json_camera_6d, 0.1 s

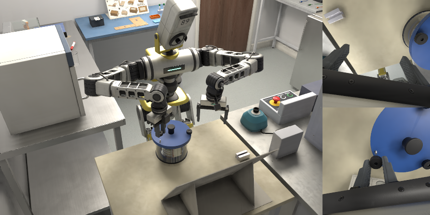R -4 109 1315, 3 80 59, 67 -46 59, 25. L 232 56 1382, 3 80 59, -98 -8 16, 110. Base. Camera 1061, -3 -80 -59
{"right": {"position": [-0.004, 0.109, 1.315], "rotation": [-0.745, -0.378, 0.549, 0.666, -0.458, 0.588], "gripper": 0.025}, "left": {"position": [0.232, 0.056, 1.382], "rotation": [-0.181, 0.589, -0.788, -0.983, -0.084, 0.162], "gripper": 0.110}, "base": [0.000, 0.000, 0.000]}

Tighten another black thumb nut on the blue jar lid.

{"right": {"position": [-0.004, 0.109, 1.315], "rotation": [-0.746, -0.377, 0.549, 0.666, -0.459, 0.588], "gripper": 0.020}, "left": {"position": [0.232, 0.056, 1.382], "rotation": [-0.181, 0.589, -0.788, -0.983, -0.084, 0.163], "gripper": 0.110}, "base": [0.000, 0.000, 0.001]}
